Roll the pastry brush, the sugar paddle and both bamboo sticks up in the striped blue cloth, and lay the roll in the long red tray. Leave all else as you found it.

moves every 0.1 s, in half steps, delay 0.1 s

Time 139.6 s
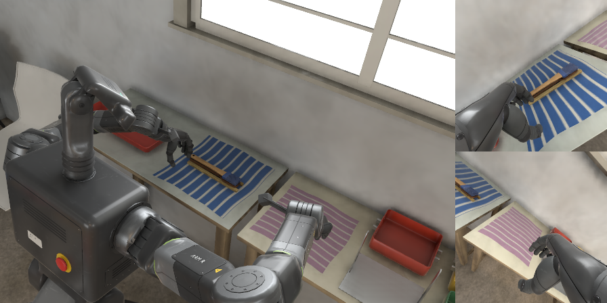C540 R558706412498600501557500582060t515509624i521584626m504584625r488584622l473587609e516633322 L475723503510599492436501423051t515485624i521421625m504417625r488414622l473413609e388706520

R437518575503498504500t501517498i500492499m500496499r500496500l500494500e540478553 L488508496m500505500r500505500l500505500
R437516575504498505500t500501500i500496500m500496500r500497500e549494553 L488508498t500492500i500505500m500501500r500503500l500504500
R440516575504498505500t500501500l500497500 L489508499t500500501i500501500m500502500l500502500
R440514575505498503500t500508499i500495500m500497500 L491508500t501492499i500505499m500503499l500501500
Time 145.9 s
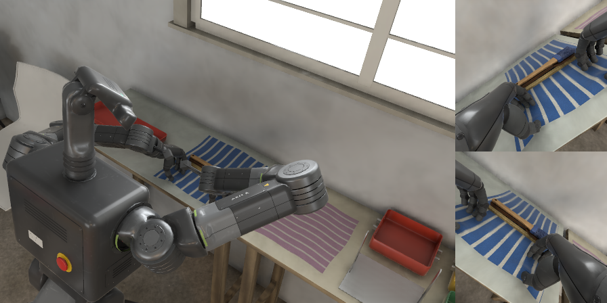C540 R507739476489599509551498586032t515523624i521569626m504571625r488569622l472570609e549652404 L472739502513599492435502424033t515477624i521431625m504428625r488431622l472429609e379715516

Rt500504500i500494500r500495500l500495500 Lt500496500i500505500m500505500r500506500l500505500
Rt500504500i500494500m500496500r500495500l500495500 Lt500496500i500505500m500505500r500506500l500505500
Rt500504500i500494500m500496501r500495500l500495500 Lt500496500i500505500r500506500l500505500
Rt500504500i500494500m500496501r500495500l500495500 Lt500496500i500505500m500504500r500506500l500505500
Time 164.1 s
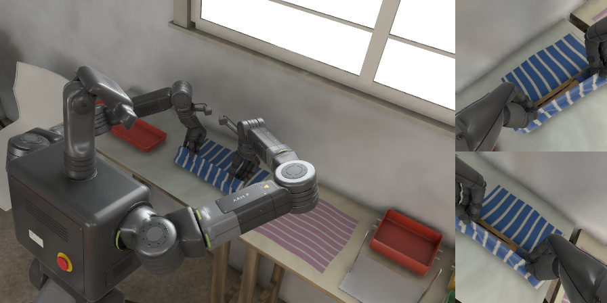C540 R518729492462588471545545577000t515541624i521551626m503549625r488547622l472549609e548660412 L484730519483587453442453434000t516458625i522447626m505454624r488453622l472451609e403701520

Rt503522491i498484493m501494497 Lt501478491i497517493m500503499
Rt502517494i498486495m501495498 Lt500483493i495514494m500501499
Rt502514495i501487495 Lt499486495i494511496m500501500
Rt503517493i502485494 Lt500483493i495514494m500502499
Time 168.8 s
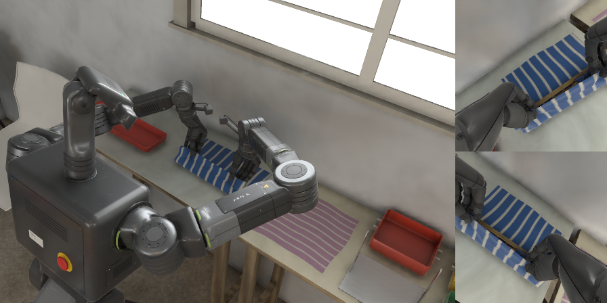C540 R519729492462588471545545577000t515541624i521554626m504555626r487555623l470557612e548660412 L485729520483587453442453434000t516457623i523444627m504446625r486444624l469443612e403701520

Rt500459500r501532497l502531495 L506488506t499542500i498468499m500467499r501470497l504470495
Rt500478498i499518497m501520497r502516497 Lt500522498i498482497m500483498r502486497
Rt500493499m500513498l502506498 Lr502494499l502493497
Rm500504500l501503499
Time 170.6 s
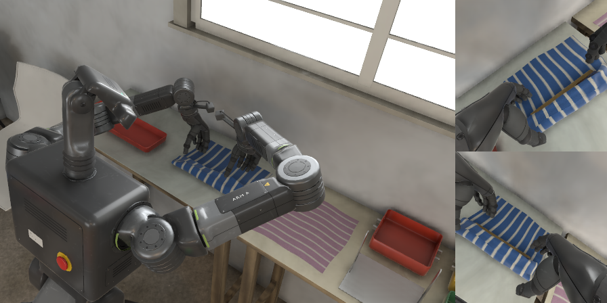C540 R520718489469593481549532581082t515498624i521595625m504595625r488595621l473594607e549651406 L486728521484587454441454433082t515502624i521405625m504405625r487404622l473406607e405699519

R523462422509500491500
R529468411507498495500e519508397
R532470410507498495500e516520393
R530472414507500495500
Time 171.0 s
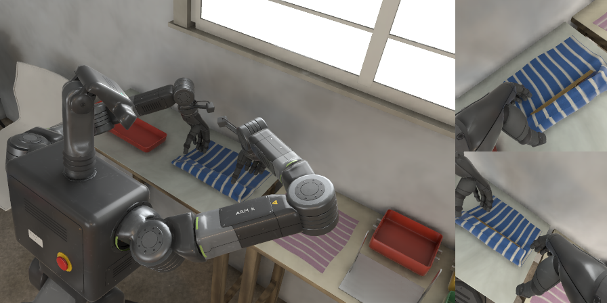C540 R525711474474596488550523584082t515498624i521595625m504595625r488595621l473594607e552648388 L486728521484587454441454433082t515502624i521405625m504405625r487404622l473406607e405699519

R526470421507500495500
R519476433505500496500 L498500499
R516478445502500496500
R510484460502500496500
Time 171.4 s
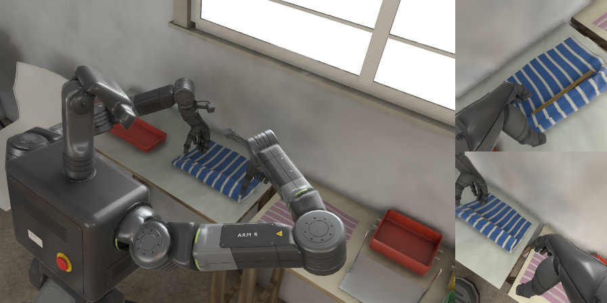C540 R531706460478597493551518584082t515498624i521595625m504595625r488595621l473594607e553653368 L486728521484587454441454433082t515502624i521405625m504405625r487404622l473406607e405699519

R505490473
R502494488
hold
hold
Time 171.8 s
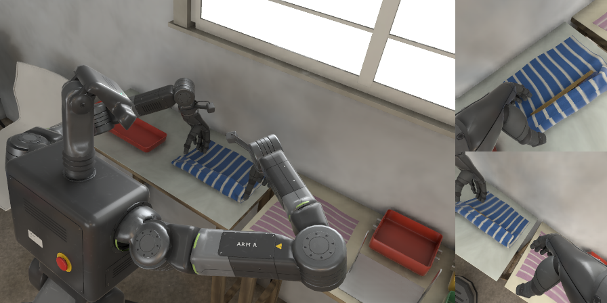C540 R532705455479598494551516585082t515498624i521595625m504595625r488595621l473594607e552655361 L486728521483587454441454433082t515502624i521405625m504405625r487404622l473406607e405699519

hold
hold
hold
R496498500
hold
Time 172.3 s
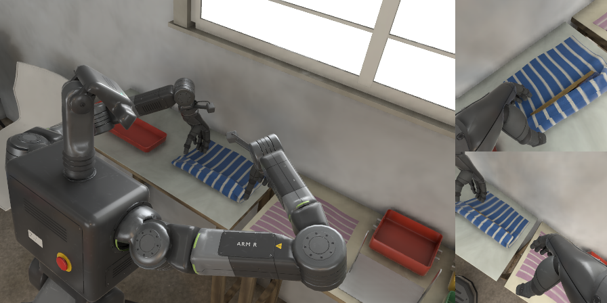C540 R532704455479598494551517585082t515498624i521595625m504595625r488595621l473594607e552655361 L486728521483587454441454433082t515502624i521405625m504405625r487404622l473406607e405699519

hold
R497496501
hold
hold
hold
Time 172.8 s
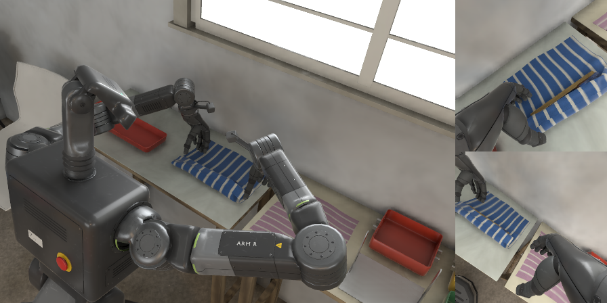C540 R532704455479598494551517585082t515498624i521595625m504595625r488595621l473594607e552655361 L486728521483587454441454433082t515502624i521405625m504405625r487404622l473406607e405699519

hold
R499498497
R506498494501502498500
R512496490501504498500
R516494486500506496500
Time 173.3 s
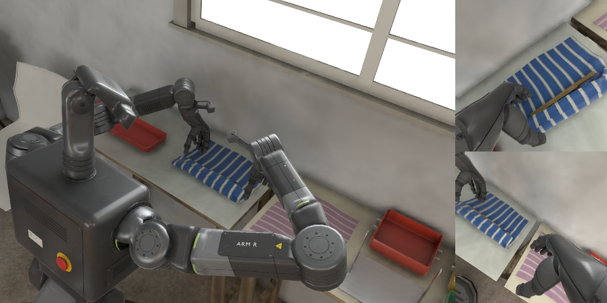C540 R533704455479598494551516584082t515498624i521595625m504595625r488595621l473594607e552655360 L486728521483587454441454433082t515502624i521405625m504405625r487404622l473406607e405699519

R523494483500510496500e494496481
R527494478500512496500e491494475
R531492476502512496500e490496472
R534494470500512496500e490504468
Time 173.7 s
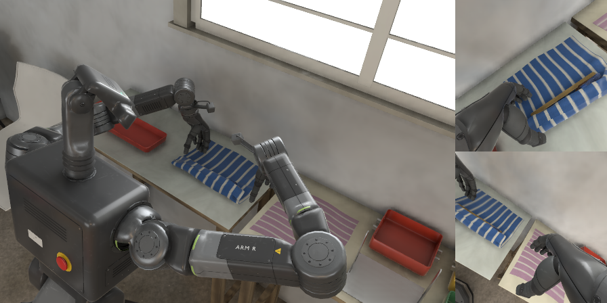C540 R538704452481598496557515581082t515498624i521595625m504595625r488595621l473594607e551655356 L486728521484587454441454433082t515502624i521405625m504405625r487404622l473406607e405699519

R537492468502514496500e488504467
R538498463502516496500e487510464
R539496464502518496500e487512461
R537500461504518497500e487518461
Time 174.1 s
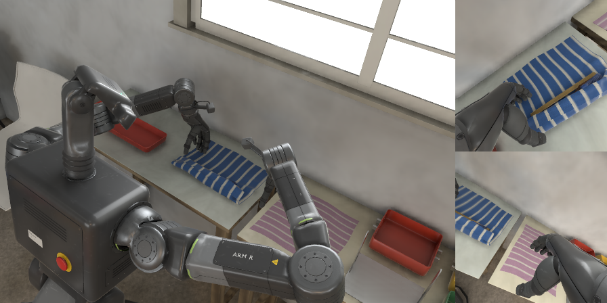C540 R545703446483598499564512576082t515498624i521595625m504595625r488595621l473594607e549656349 L486728521483587454441454433082t515502624i521405625m504405625r487404622l473406607e405699519

R536502462503518499500e487524464
R530502464504516500500e487526464
R527512467504516502500e489536469
R521510473505514503500e490538472
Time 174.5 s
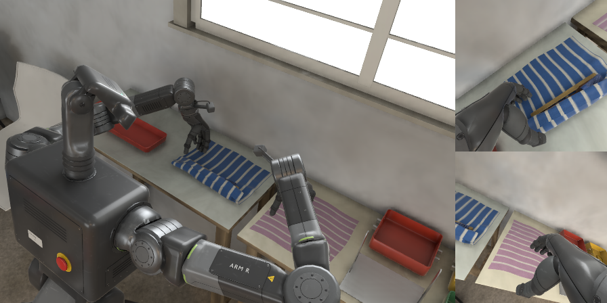C540 R553704438483598503573511567082t515498624i521595625m504595625r488595621l473594607e546662341 L486728521483587454441454433082t515502624i521405625m504405625r487404622l473406608e405699519

R515516476506512506500e492544477
R511516483506510506500
R503522490506508506500
R497524501505506507500e500544496
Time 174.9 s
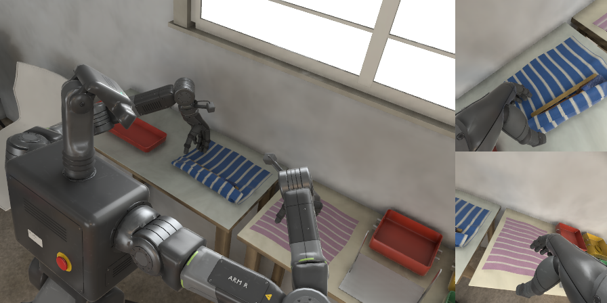C540 R557707434480598509578510562082t515498624i521595625m504595625r488595621l473594607e545670336 L487727521484587454441454433082t515502624i521405625m504405625r487404622l473406607e405699519

R491522513507502508500e502524501
R486520522508500506500e508560515 Le504504502
R478516529508496506500e511568526
R470516540509492505500e517578541
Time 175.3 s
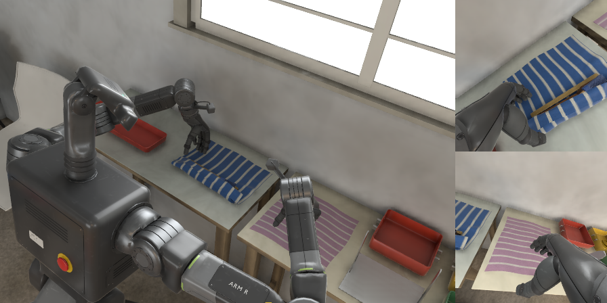C540 R556712436476596513579512560082t515498624i521595625m504595625r488595621l473594607e545677336 L486728521483587454442454433082t515502624i521405625m504405625r487404622l473406607e405700520

R459518555506488506500e523568555
R457512561505486503500e523550560
R458504557504486500500e519530553
R459500551504486497500e518520551
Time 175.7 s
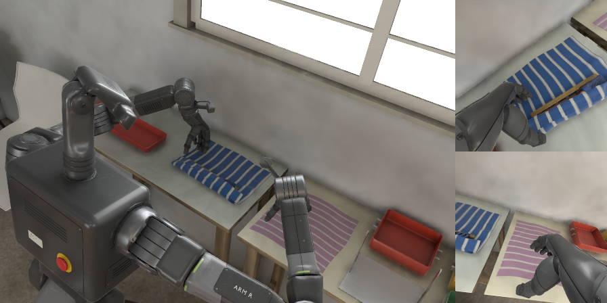C540 R550715444471595516575512565082t515498624i521595625m504595625r488595621l473594607e548689345 L487728521483587454441454433082t515502624i521405625m504405625r487404622l473406607e405699519

R459494551503484495500e518514555
R458492550501484494500e519508558
R459490548501484494500e517500557
R458490546500484491500e517494554
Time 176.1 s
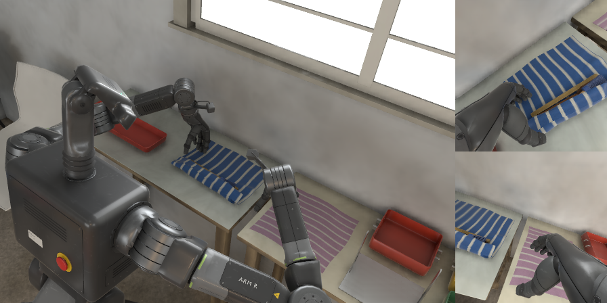C540 R542715454472595514568509573082t515498624i521595625m504595625r488595621l473594607e551693355 L486728521483587454441454433082t515502624i521405625m504405625r487404622l473406607e405699519

R462486541501484489500e514490550
R462486537499486488500e512486549
R467486532499488488500e511484547
R469486529499488488500e510482541
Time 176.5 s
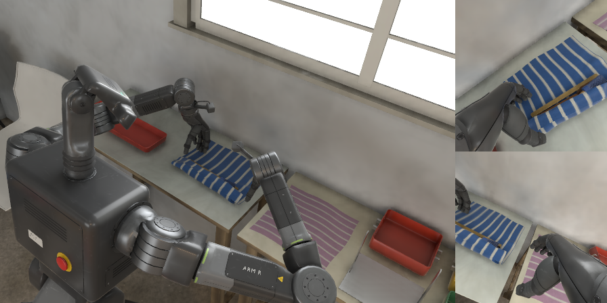C540 R535713463477597511561505579082t515498624i521595625m504595625r488595621l473594607e554691366 L486728521483587454441454433082t515502624i521405625m504405625r487404622l473406608e405699519

R473488524498490490500e508482536
R478488520498492490500e505482532
R482488517500492491500e504482527
R484490514500494491500e504486522
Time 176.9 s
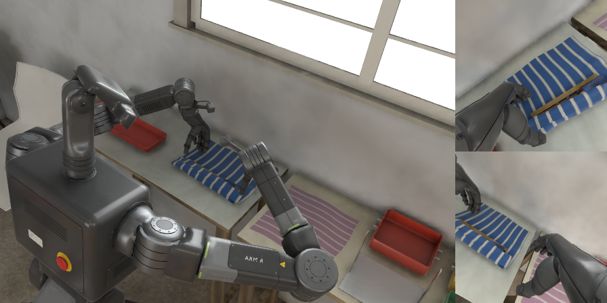C540 R531711468484598509555501583082t515498624i521595625m504595625r488595621l473594607e556687374 L486728521483587454441454433082t515502624i521405625m504405625r487404622l473406607e405699519

R486492509499496493500e502488517
R490494506498496495500e501492514
R494494503e501494507
hold
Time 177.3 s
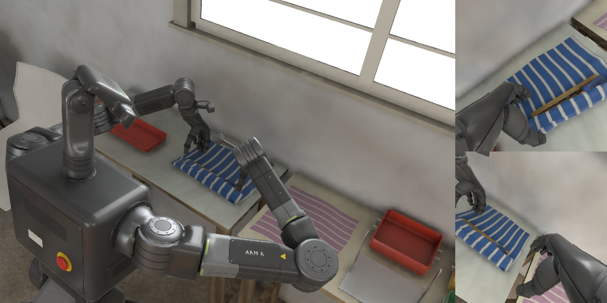C540 R528710470488599508552499585082t515498624i521595625m504595625r488595621l473594607e556684377 L486728521484587454441454433082t515502624i521405625m504405625r487404622l473406607e405699519

hold
hold
R495500504t500498500i500502500m500502500r500502500l499504498 L498496499502500496500t500501500i500498500m500499500r500498500l499496498
R493502510502500501500t500493500i500504501m500508500r500508500l499507497 L498496499503500495500t500507500i500493500m500493500r500493500l500493497
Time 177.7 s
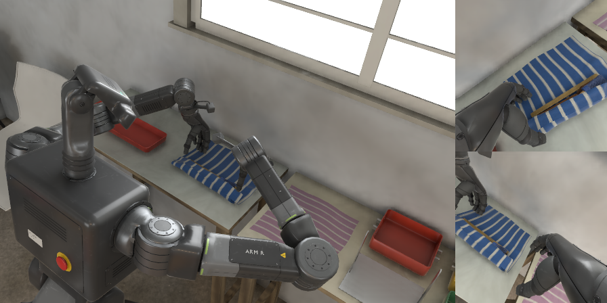C540 R528710470488599508551499586083t515498624i521596625m504595625r488596621l473594607e556684378 L486728521484587454441454433082t515502624i521405625m504405625r487404622l473406607e405699519

R490506519502498501500t500490499i500509499m500511500l499510495 L500494500506502492500t500510499i500493500m500489500r500492500
R488510527502496501500i500507499r500507500 L502494501507502490500i500494499r500492500l500493496
R484514539502496501500i500505499r500505500 L502492501512502486500i500496499r500495500l499494497
R479516548504496502500 L502492501516502483500
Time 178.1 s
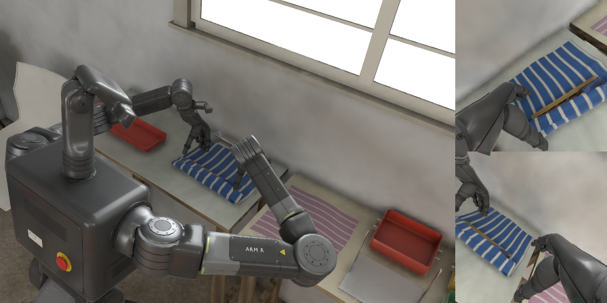C540 R527712475488599509550499587096t515489623i521605624m504606625r488605622l472602603e556685381 L487727521488590458438460432096t515512623i521397625m504394625r487395622l473400604e403700519

R476518553504496502500l500502499 L503490499517502482500
R477518556504494502500 L504490500517502482500
R478518559505494503500 L504492500517502482500
R480518559505496503500 L507494499517504480500
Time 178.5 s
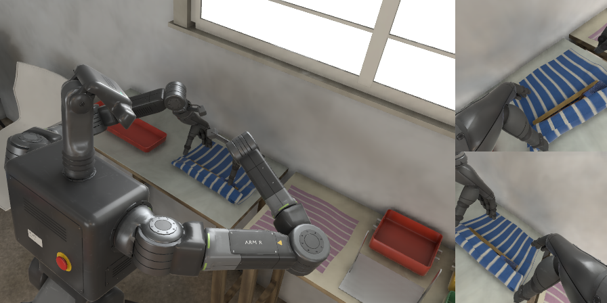C540 R522716485486598510547498588096t515488623i521604625m504606625r488607622l472604602e555689390 L489726522499595469433476429096t515512623i521394624m504394625r487393622l472396602e399702520

R480522555504496502500 L510500498517504480500
R481528549504496502500 L511504497517504482500
R481538535e489518528 L512508495518504483500
R481546524e492520519 L512510495517504484500
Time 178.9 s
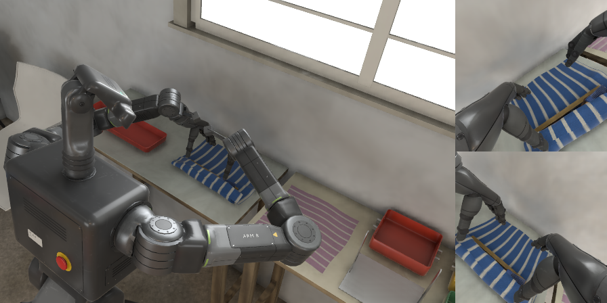C540 R518721496483598512544497590096t515488623i521604625m504606625r488607622l472604602e552692399 L491726522510598481430494429096t515512623i521394624m504394625r487393622l472395602e395705519

R485544510 L509514496511502488500
R490538502 L504518497506502494500
R496526500 L501518498
R498518499 L498512499
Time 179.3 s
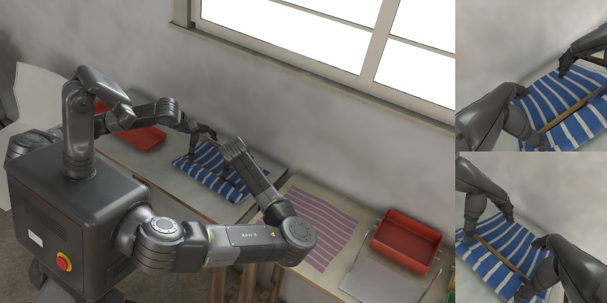C540 R516730499483598512544497590096t515488623i521604625m504606625r488607622l472604602e551696402 L493730522517598488428503431096t515512623i521394624m504394625r487393622l472395602e392709518

L498506499
hold
R498498499
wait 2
R500498500
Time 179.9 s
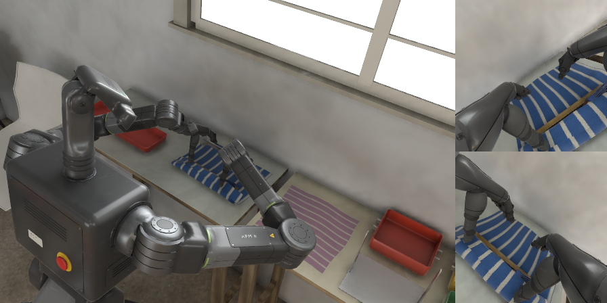C540 R516732499483598512544496589096t515488623i521604625m504606625r488607622l472604602e551698401 L493731522517598488428503431096t515512623i521394624m504394625r487393622l472395602e392710518

R502498505 L500498500
R505498507
R506498510
R503498506 L499500497
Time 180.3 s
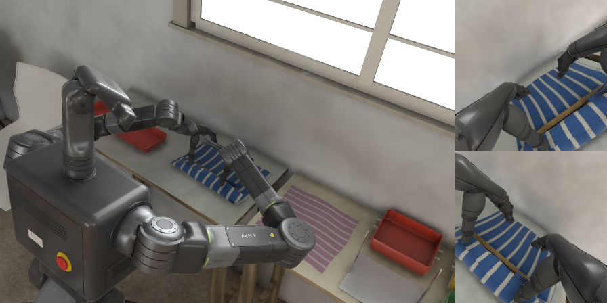C540 R517732500483598512545497589096t515488623i521604625m504606625r488607622l472604602e551698402 L493732523517598487428503431096t515512623i521394624m504394625r487393622l472395602e392710518

hold
R498500499 L499500497
hold
hold
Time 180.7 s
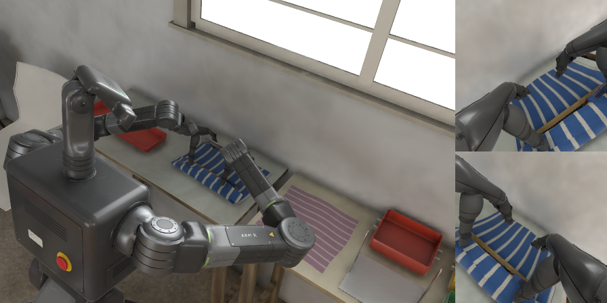C540 R517732501483598512544496589096t515488623i521604625m504606625r488607622l472604602e550698402 L494732522517598488428503431096t515512623i521394624m504394625r487393622l472395602e392710518

L500500500
R498500499
L498500499
hold
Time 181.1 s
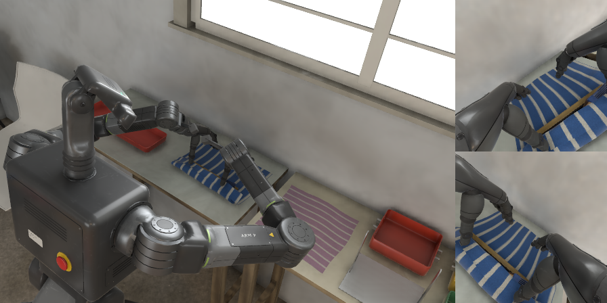C540 R517732501483598512544496590096t515488623i521604625m504606625r488607622l472604602e550698402 L494732522517598487428503431096t515512623i521394624m504394625r487393622l472395602e392710518

hold
hold
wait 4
L499500497
R500500500 L497502496
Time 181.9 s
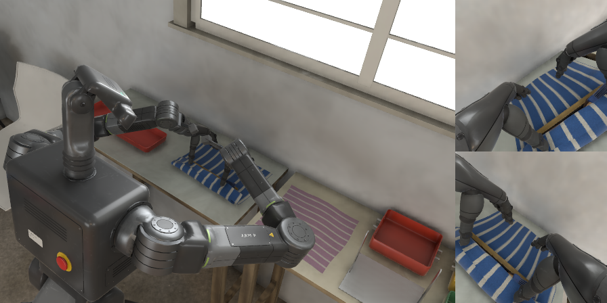C540 R517732501483598512544496589096t515488623i521604625m504606625r488607622l472604602e550698402 L494732522517598488428503431096t515512623i521394624m504394625r487393622l472395602e392710518

R500502500 L498504495
hold
R498500499
L498498499
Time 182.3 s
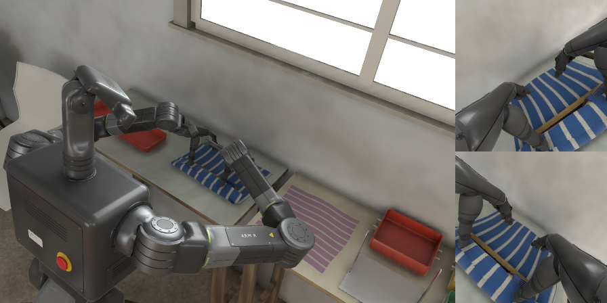C540 R517733501483598512544496589096t515488623i521604625m504606625r488607622l472604602e550698402 L494733522517598487428503431096t515512623i521394624m504394625r487393622l472395602e392711518

hold
R498500499 L498500499
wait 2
L498500499
R498500499
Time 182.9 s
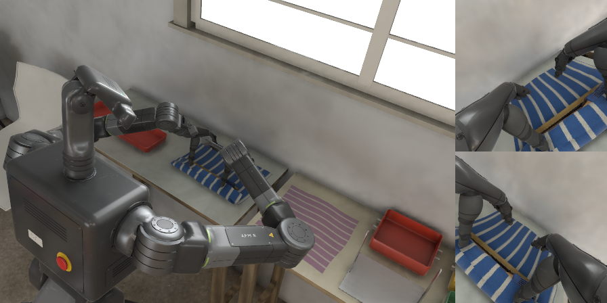C540 R517733501483598512544497589096t515487623i521604625m504606625r488607622l472604602e550699403 L494733522517598487428503431096t515512623i521394624m504394625r487393622l472395602e392711517

hold
L499498497
L499500497
Rt500501500
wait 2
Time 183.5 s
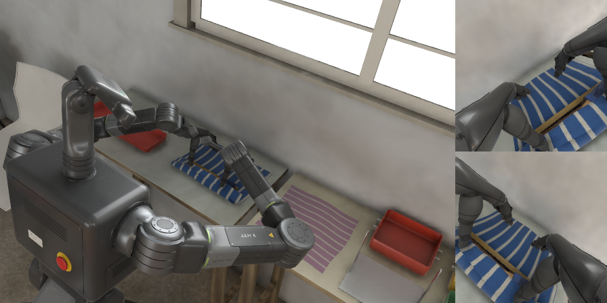C540 R517734501483598512544497590096t515487623i521604625m504606625r488607622l472604602e550699403 L494734522517598488428503431096t515512623i521394624m504394625r487393622l472395602e392711517

hold
hold
Rt500501500
hold
hold
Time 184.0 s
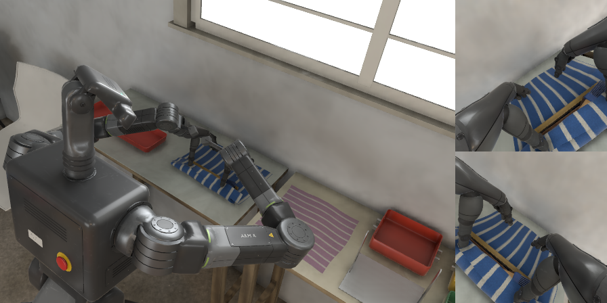C540 R517734501483598512544497590096t515488623i521604625m504606625r488607622l472604602e550699403 L494734522517598487428503431096t515512623i521394624m504394625r487393622l472395602e392711517

Rt500501500
R498498499t500502500
Rt500503500
Rt500503501
hold
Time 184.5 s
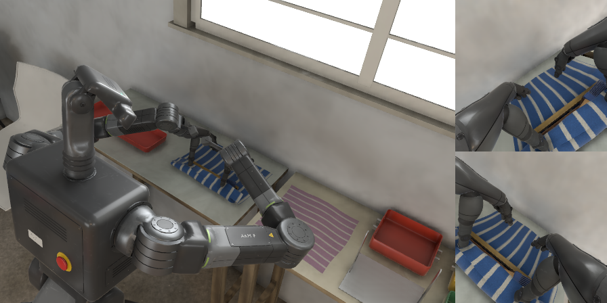C540 R517734501483598512544496589096t515490622i521604625m504606625r488607622l472604602e550699403 L494734522517598487428503431096t515512623i521394624m504394625r487393622l472395602e392711517

Rt500502501
hold
hold
Rt501501500
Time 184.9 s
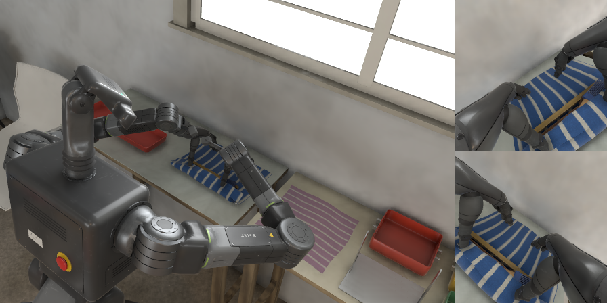C540 R517734501483598512544497590096t515492623i521604625m504606625r488607622l472604602e550699403 L494734522517598487428503431096t515512623i521394624m504394625r487393622l472395602e392711517

hold
hold
hold
hold
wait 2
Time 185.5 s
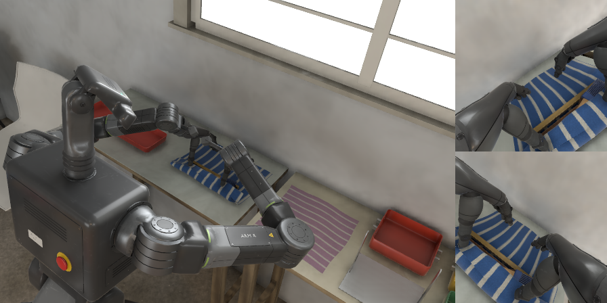C540 R517734501483598512544497590096t516492623i521604625m504606625r488607622l472604602e550699403 L494734522517598487428503431096t515512623i521394624m504394625r487393622l472395602e392711517

Lt500499500
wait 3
Lt501500500
hold
hold
Lt500499500
hold
Lt500498500
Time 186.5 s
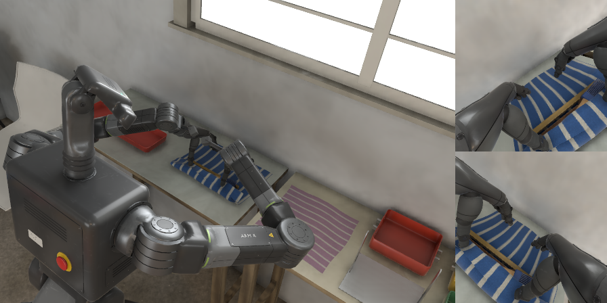C540 R517734501483598512544496590096t516492623i521604625m504606625r488607622l472604602e550699403 L494734522517598487428503431096t515511623i521394624m504394625r487393622l472395602e392711517

hold
Lt500498500
Lt500498500
hold
Lt500501501
Lt500503501
Lt500503500
Lt500502499
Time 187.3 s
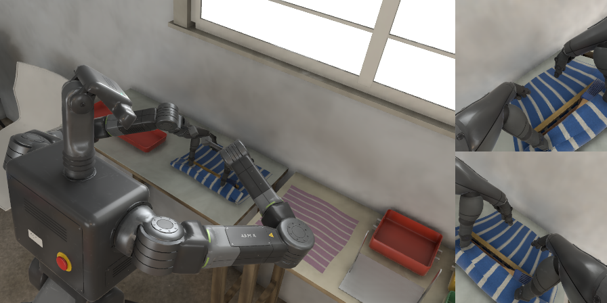C540 R517734501483598512544496589096t516492623i521604625m504606625r488607622l472604602e550699403 L494734522517598487428503431096t515511623i521394624m504394625r487393622l472395602e392711517

hold
Lt500501500
hold
hold
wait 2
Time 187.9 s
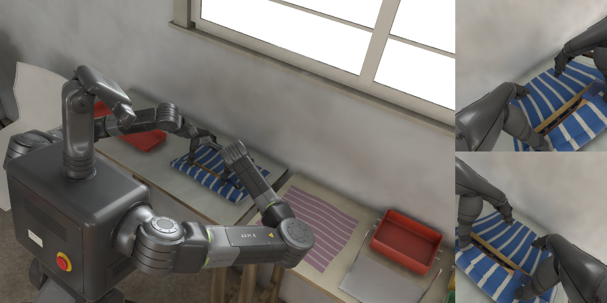C540 R517734501483598512544496589096t516492623i521604625m504606625r488607622l472604602e550699403 L494734522517598487428503431096t515512623i521394624m504394625r487393622l472395602e392711517

hold
hold
Rt499500500
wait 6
R500498500 L500498500
R501498503 L501498503
R502498505 L503498504
R503496506 L504498505
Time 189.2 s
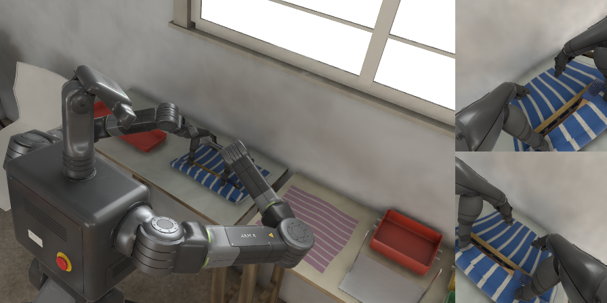C540 R517734501483598512545497589096t515492623i521604625m504606625r488607622l472604602e550699403 L494734522517598487428503431096t515512623i521394624m504394625r487393622l472395602e392711517

R505496507t500501500 L506498506
R505496507 L505500507
R503496506 L503500506
R503496506 L503498506
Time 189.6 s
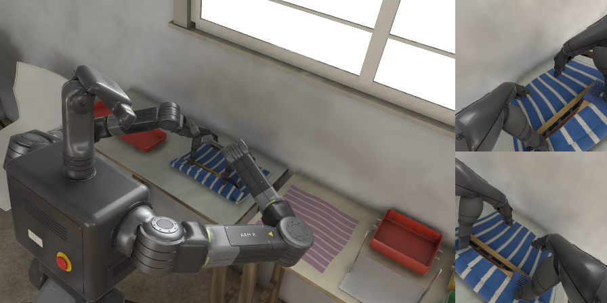C540 R519733503483598512545497589096t515492623i521604625m504606625r488607622l472604602e550699404 L495734523517598487428503431096t515512623i521394624m504394625r487393622l472395602e393711517

R503496506 L503498506
R505498507t500498500 L503498506
R503498506 L503498506
R503498506 L504498505
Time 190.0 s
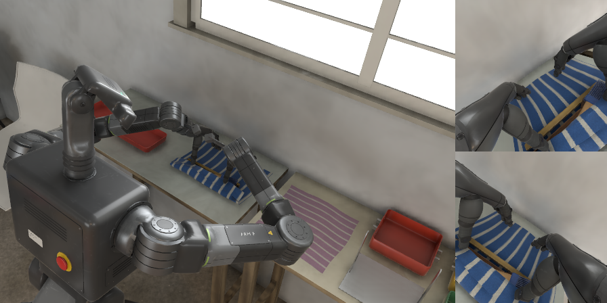C540 R520733504483598512544497589096t515491623i521604625m504606625r488607622l472604602e550698405 L496735525517598487428503431096t515512623i521394624m504394625r487393622l472395602e394711517

R503496506t500501500 L504500505
R505496507t500502500 L504500505
R505496507t500503500 L503498506
R503498506t500499501 L503498506
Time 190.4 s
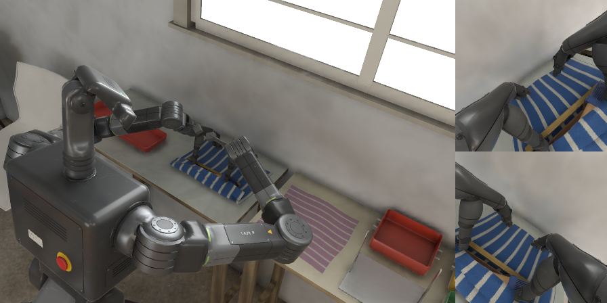C540 R521733506483598512544497589096t516490623i521604625m504606625r488607622l472604602e549698406 L497735526517598487428503431096t515512623i521394624m504394625r487393622l472395602e395711517

R504498505t499498500 L504498505
Rt499497500
R500498500 L500498500
hold
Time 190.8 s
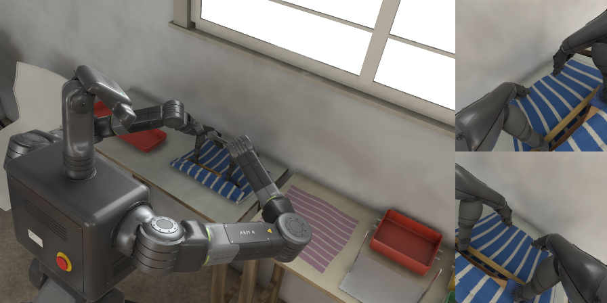C540 R522733507483598512544497590096t516489623i521604625m504606625r488607622l472604602e549698406 L498735527517598487428503431096t515512623i521394624m504394625r487393622l472395602e395710517

R498498499
hold
hold
hold
